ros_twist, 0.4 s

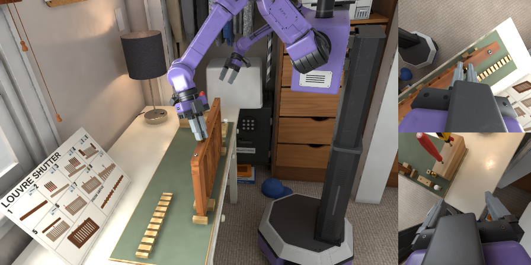R 532 -210 202, 32 50 -81, 76 -64 -10, 94. L 351 525 287, -36 22 -91, 53 85 0, 12. Base. Camera 5 1208 746, 40 -77 -50, -91 -41 -9

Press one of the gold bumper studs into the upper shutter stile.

right_twist: {linear: {x: 0.000, y: 0.000, z: 0.000}, angular: {x: 0.00, y: 0.00, z: 0.00}}
right_gripper: {position: 0.094}
left_twist: {linear: {x: 0.000, y: 0.000, z: -0.012}, angular: {x: 0.00, y: 0.00, z: 0.00}}
left_gripper: {position: 0.000}
cmd_vel: {linear: {x: 0.000, y: 0.000}, angular: {z: 0.000}}
